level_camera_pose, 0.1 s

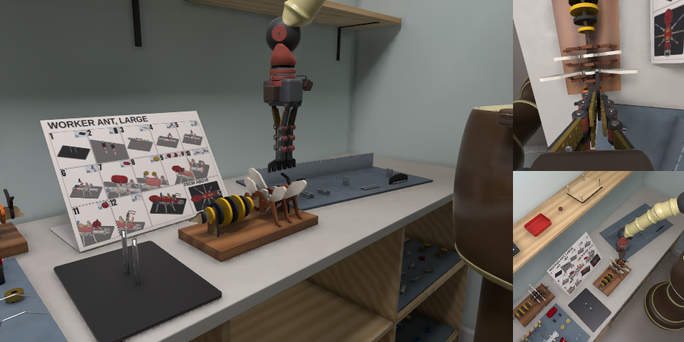R 64 164 915, 0 100 0, -64 0 77, 5. Base. Camera 338, 0 23 97, 100 0 0
R516541479500600500436500577005 B500500500

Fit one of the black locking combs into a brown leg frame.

R508541471500600499434500575000
